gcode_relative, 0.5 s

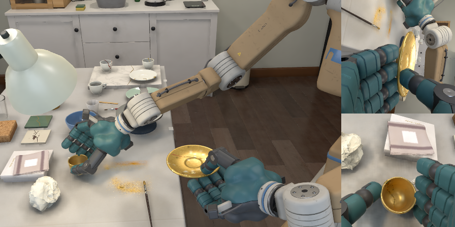R 630 -643 804, 50 -58 -64, -62 -76 20, 51, tips 0 -39 180, 43 38 183, 14 38 183, -14 38 183, -43 38 183. L 560 -214 926, -26 -90 -36, -11 -34 93, 0, tips 0 14 179, 43 -10 183, 14 -10 183, -14 -10 183, -43 -9 183. Camera 1091 134 1433, -66 -58 -48, -66 75 0

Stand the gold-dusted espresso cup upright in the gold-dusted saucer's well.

T1 G91 G1 X-0.2 Y-0.1 Z26.6 A0.0 B0.0 C0.0 S35.6
T1 M100 (thumb) 0.0 0.9 -0.3
T1 M100 (index) 0.0 -1.4 -0.2
T1 M100 (middle) 0.0 -1.4 -0.2
T1 M100 (ring) 0.0 -1.1 0.0
T1 M100 (little) 0.0 -1.4 -0.2
